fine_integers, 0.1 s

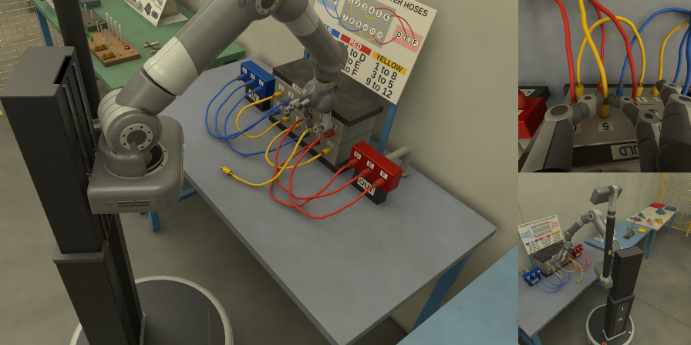R 573 334 162, 0 16 -99, -52 85 14, 4, tips 0 -13 175, 30 96 176, 0 13 176, -30 95 176. Base. Camera 228 -830 1026, 11 73 -67, 99 -10 5
57342,33402,16238,-8277,29817,2366,354,0,-1349,17519,3034,9565,17592,0,1335,17626,-3034,9476,17626,0,0,0

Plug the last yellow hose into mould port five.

58116,33915,16427,-8511,29583,2412,0,0,1289,16141,3034,9553,17596,0,-2427,15458,-3034,9469,17633,20,1,6
